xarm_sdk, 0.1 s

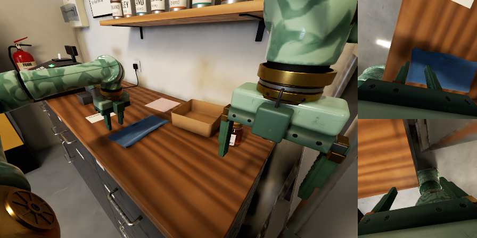R 404 80 1089, 0 0 -100, 0 -100 0, 110. L 397 574 973, -3 20 -98, 99 10 -1, 40. Camera 192 61 1270, 65 58 -49, 67 -75 0
right.set_servo_cartesian([404.3, 80.2, 1089.4, -180.0, 0.1, -0.2])
right.set_gripper_position(850)
left.set_servo_cartesian([397.1, 574.3, 972.9, -179.5, -11.6, 95.8])
left.set_gripper_position(306)

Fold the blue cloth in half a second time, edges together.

right.set_servo_cartesian([404.4, 80.1, 1089.5, -179.9, 0.1, -0.2])
left.set_servo_cartesian([395.1, 572.6, 961.3, -180.5, -11.0, 96.0])
